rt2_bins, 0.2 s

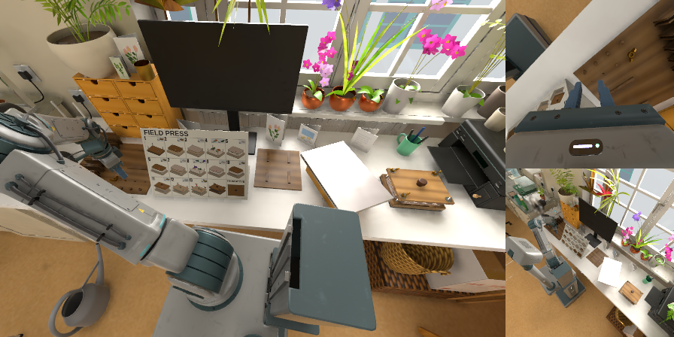R 537 -292 133, -1 0 -100, 88 -48 -1, 30. Base. Head -80 53. Camera -64 76 773, 10 -60 -80, -99 -17 0

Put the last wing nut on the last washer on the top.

0 169 120 106 127 128 111 185 128 128 128 128 128
